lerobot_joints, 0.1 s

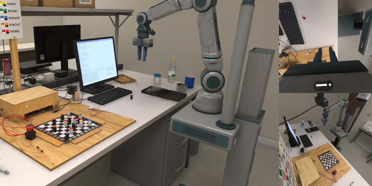R joints -23 8 -24 107 4 66 -90, 481 10 325, 0 1 -100, -100 4 0, 23. Torso joints 545. Base. Camera -298 1270 622, 50 -80 -33, -84 -54 6
{"j1.pos": -23.3, "j2.pos": 7.9, "j3.pos": -24.5, "j4.pos": 106.6, "j5.pos": 3.9, "j6.pos": 66.1, "j7.pos": -90.4, "grip.pos": 21, "t1.pos": 544.9, "forward.pos": 0.0, "left.pos": 0.0, "turn_left.pos": 0.0}

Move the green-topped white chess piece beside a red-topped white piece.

{"j1.pos": -23.3, "j2.pos": 7.9, "j3.pos": -24.5, "j4.pos": 106.7, "j5.pos": 3.9, "j6.pos": 66.1, "j7.pos": -90.4, "grip.pos": 21, "t1.pos": 544.9, "forward.pos": -0.6, "left.pos": 0.0, "turn_left.pos": 1.9}
